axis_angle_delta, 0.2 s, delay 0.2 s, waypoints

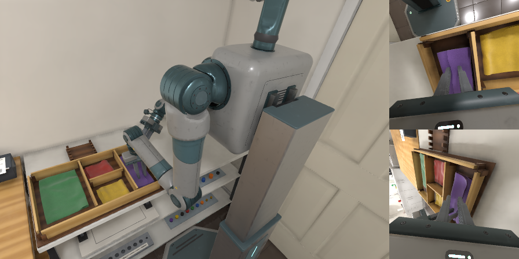R 528 173 93, -24 69 -69, -1 -71 -71, 21. L 395 221 29, -1 -12 -99, 8 99 -12, 22. Base. Camera -319 550 855, 62 -56 -56, -60 -79 12

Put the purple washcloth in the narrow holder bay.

right position: 0.0 -0.1 0.0; rotation: 0.12 -0.87 -0.47 0.7
left position: 0.0 0.2 -0.1; rotation: 0.99 0.12 0.00 0.5; gripper: 1.9
base: 0.0 0.0 0.0
